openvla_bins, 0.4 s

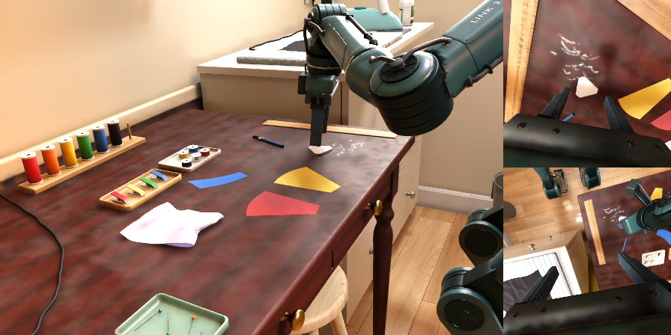R 179 -356 988, 7 92 39, -51 37 -77, 110. L 131 -67 927, -2 91 42, -28 39 -88, 64. Camera 352, -7 -92 -39

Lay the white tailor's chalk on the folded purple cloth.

128 128 128 128 128 128 255 129 148 138 130 127 129 149
